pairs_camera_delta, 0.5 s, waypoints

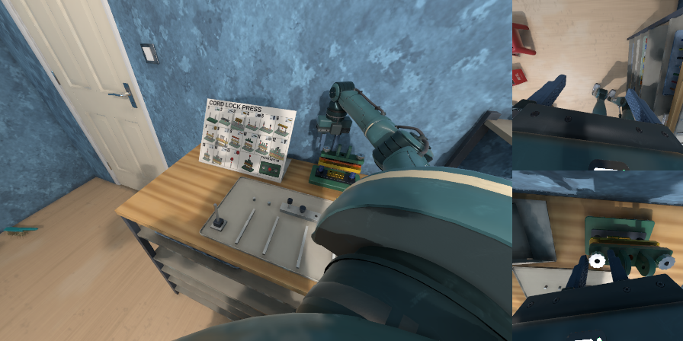R 280 -92 738, 0 79 62, 100 6 -8, 35. L -448 246 145, -14 71 69, 62 -48 62, 110. Base. Head -42 38. Camera 1359, 0 -79 -62

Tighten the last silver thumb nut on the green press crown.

R: position x=-1 y=+1 z=+0 rotation rx=-0.4 ry=-46.5 rz=-36.2 | L: position x=+0 y=+0 z=+0 rotation rx=+0.4 ry=-0.6 rz=+0.0 | base forward=+0 left=+0 turn_left=+0.0 | head pan=+0.1 tilt=+0.0
